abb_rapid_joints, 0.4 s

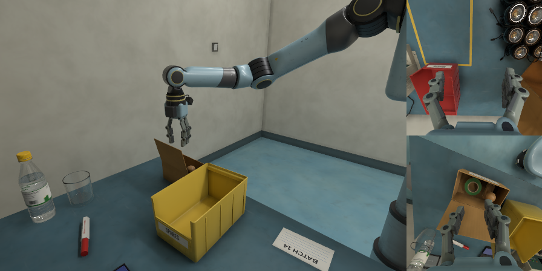R joints 24 55 62 49 -94 -45, 417 -665 161, 1 0 -100, -38 93 0, 42. L joints 51 0 61 0 -111 0, 615 241 214, 0 0 -100, 0 100 0, 104. Torso joints 513. Camera 879 -57 473, -65 -67 -36, -71 70 -2
T_ROB_R: MoveAbsJ [24.0,54.6,61.6,49.3,-94.5,-45.0], vmax, fine, tool0;
T_ROB_R: g_MoveTo 41.8;
T_ROB_L: MoveAbsJ [51.4,0.0,60.8,0.0,-111.1,-0.1], vmax, fine, tool0;
T_ROB_L: g_MoveTo 104.0;
Set_torso [512.5];

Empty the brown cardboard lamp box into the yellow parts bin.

T_ROB_R: MoveAbsJ [21.8,54.5,63.6,49.9,-94.2,-53.2], vmax, fine, tool0;
T_ROB_L: MoveAbsJ [51.4,0.0,60.9,-0.1,-111.2,-0.1], vmax, fine, tool0;
